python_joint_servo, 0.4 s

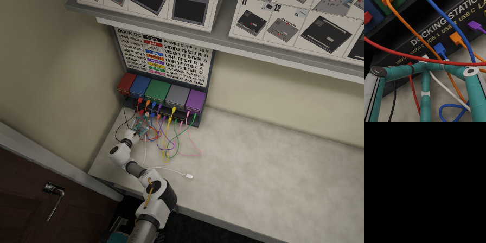R joints 68 5 -125 67 -6 -64 -79, 773 76 49, 94 1 -34, -30 -44 -85, 0, tips 0 -3 201, 5 4 201, -5 4 201. Torso joints 470. Base. Camera 300 -313 1097, 44 15 -88, 34 -94 1
arm.servo_j([1.184, 0.088, -2.175, 1.167, -0.110, -1.116, -1.372])
arm.gripper.move(0.000)
arm.move_thumb(0.000, -0.003, 0.201)
arm.move_index(0.005, 0.004, 0.201)
arm.move_middle(-0.005, 0.004, 0.201)
torso.move(0.470)
base.move(0.000, 0.000, 0.000)

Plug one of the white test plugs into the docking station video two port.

arm.servo_j([1.184, 0.084, -2.174, 1.150, -0.109, -1.102, -1.371])
arm.move_thumb(0.000, 0.006, 0.197)
arm.move_index(-0.005, -0.002, 0.197)
arm.move_middle(0.006, -0.004, 0.197)
